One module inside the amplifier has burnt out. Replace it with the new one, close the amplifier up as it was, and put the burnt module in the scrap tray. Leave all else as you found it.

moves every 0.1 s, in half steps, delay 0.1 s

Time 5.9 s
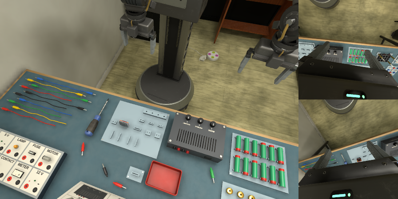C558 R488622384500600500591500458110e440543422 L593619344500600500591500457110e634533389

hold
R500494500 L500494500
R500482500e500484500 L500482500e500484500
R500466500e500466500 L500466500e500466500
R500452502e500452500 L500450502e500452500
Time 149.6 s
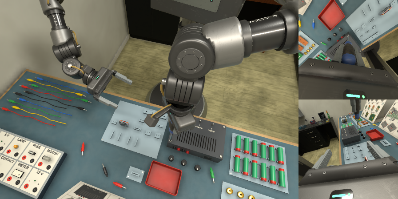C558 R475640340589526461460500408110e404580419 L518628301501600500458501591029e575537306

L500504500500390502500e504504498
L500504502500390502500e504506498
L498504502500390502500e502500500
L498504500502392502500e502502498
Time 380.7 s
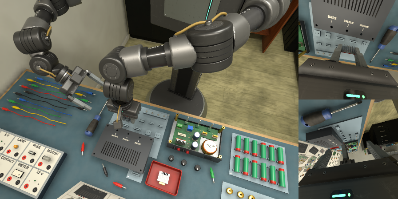C558 R446647342573564476532500595110e402591422 L478658321500600500405500531039e535570327

L553496492
L551496492
L551496492e546486469
L553498492
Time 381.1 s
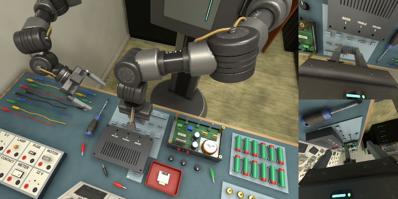C558 R446647342573564476532500595110e402591422 L488658319500600500405500531039e545568319

L554498490
L552500490
L552498490
L551500492
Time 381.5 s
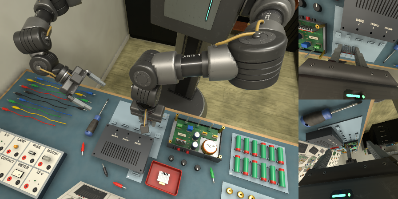C558 R446647342573564476532500595110e402591422 L498657317500600500405500531039e554566313

L551498492
L550500490
L550500490
L552500490
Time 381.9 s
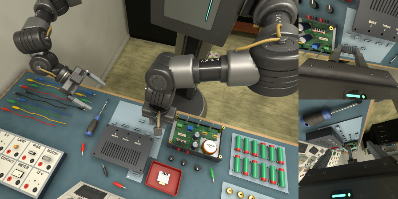C558 R446647342573564476531500595110e402591422 L508657315500600500405500531039e563566308

L552498490
L550496490
L549496492
L549498492e544490489
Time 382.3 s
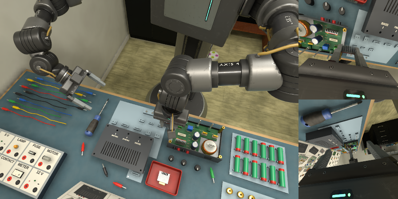C558 R446647342573564476531500595110e402591422 L518657313500600500405500531039e573566305

L551500492
L551500492
L547506494
L537514492
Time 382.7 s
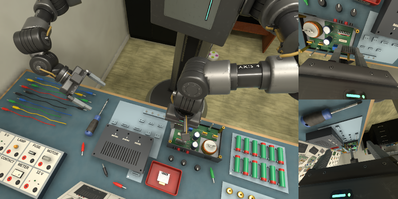C558 R446647342573564476532500595110e402591421 L528657311500600500405500531039e582564302

L523530495
L510540497
L504542498
L504536498
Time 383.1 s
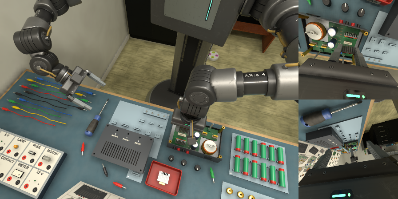C558 R446647342573565476532500595110e402591421 L532662310500600500405500531039e587568301

L502528498
L500520498
L498510500
hold
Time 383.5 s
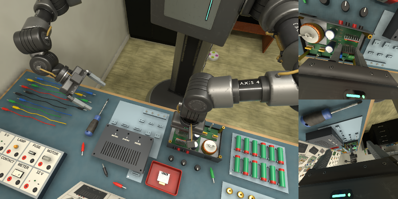C558 R446647342573565476532500595110e402591422 L532668310500600500405500531039e586572300

hold
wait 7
L500502502
hold
L500502504
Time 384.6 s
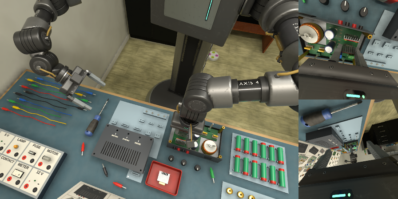C558 R446647342573564476532500595110e402591421 L532669310500600500405500531039e586573300

hold
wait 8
L500502502
hold
L500504502
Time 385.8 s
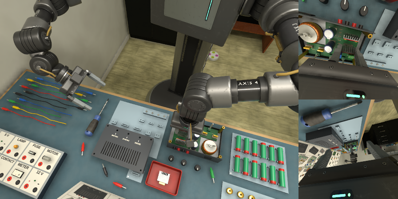C558 R446647342573564476532500595110e402591421 L532669311500600500405500531039e586573300

L500504502
L502506502
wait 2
L500504502
hold
